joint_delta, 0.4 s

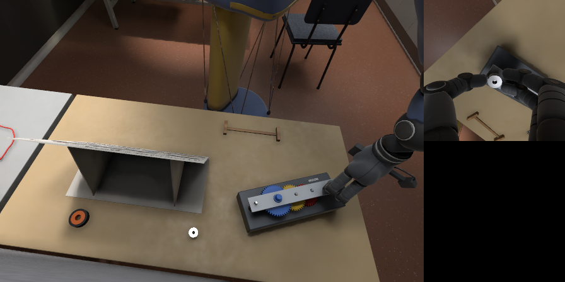R joints -39 134 -6 103 -32 21 -130, 646 -659 924, 0 0 -100, -19 -98 0, 26, tips 0 -25 158, 15 23 160, -15 24 160. Torso joints 721. Base. Camera 464 -1059 1472, -29 45 -85, 80 59 4

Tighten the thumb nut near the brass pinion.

R498511492501514503437501t500499500i500500500m500500500 B500500500
